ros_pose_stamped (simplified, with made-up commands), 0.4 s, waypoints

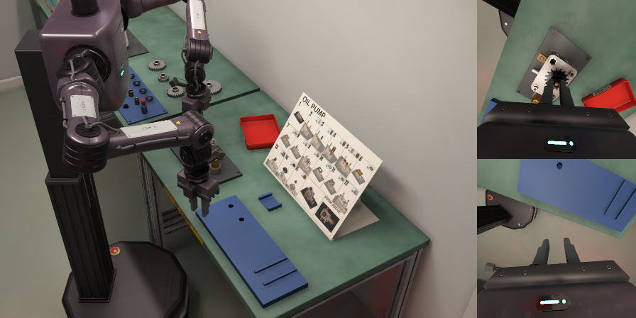R 373 -345 171, 0 0 -100, 82 -58 0, 29. L 337 128 127, 0 0 -100, 52 85 0, 12. Base. Camera 490 -1447 1256, 0 77 -63, 100 0 0
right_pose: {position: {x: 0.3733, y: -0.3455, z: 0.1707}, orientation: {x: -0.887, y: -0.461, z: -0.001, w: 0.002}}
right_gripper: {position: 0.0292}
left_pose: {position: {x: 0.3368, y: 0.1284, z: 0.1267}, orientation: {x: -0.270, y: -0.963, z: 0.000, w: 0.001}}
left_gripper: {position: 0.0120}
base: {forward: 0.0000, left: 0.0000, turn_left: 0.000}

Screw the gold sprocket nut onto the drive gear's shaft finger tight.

right_pose: {position: {x: 0.3696, y: -0.3240, z: 0.1681}, orientation: {x: -0.886, y: -0.463, z: -0.029, w: 0.015}}
right_gripper: {position: 0.0333}
left_pose: {position: {x: 0.3367, y: 0.1283, z: 0.1273}, orientation: {x: -0.516, y: -0.857, z: 0.000, w: 0.002}}
left_gripper: {position: 0.0000}
base: {forward: 0.0001, left: 0.0002, turn_left: -0.001}
